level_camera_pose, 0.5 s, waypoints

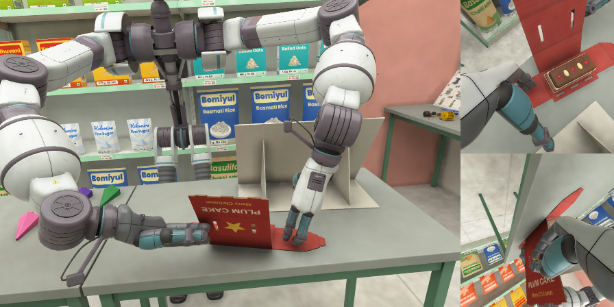R -83 354 489, 99 -2 -12, 11 60 79, 3, tips 21 46 153, 30 70 154, 6 69 154. L 143 397 638, -11 78 61, 27 -57 78, 119, tips 21 14 152, 30 -130 154, 6 -131 154. Base. Camera 463, -2 34 94, 100 6 0
R479588372599498488511560579003t500500500i500500500m500500500 L536599409489578561527443578119t500500500i500500500m500500500 B500500500

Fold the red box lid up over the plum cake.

R479583379599497484515548586003m500502500 L536601410489577562527442577119m498480495
